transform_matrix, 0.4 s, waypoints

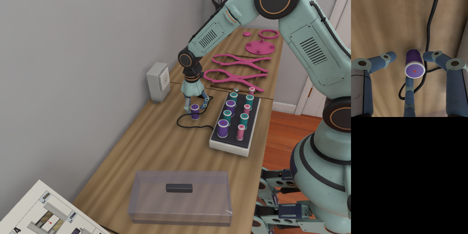R 468 -70 54, 0 0 -100, -82 58 0, 57, tips 0 -37 147, 32 18 146, -32 18 146. Base. Camera 193 627 716, 34 -64 -69, -92 -39 -9
matrix: -0.578 -0.816 -0.002 0.468 -0.816 0.578 0.004 -0.070 -0.002 0.004 -1.000 0.054; gripper: 0.057; thumb: 0.000 -0.037 0.147; index: 0.032 0.018 0.146; middle: -0.032 0.018 0.146
base: 0.000 0.000 0.000

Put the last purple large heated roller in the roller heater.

matrix: -0.579 -0.815 -0.002 0.458 -0.815 0.579 0.004 -0.064 -0.002 0.004 -1.000 0.053; index: 0.032 0.019 0.146; middle: -0.032 0.019 0.146
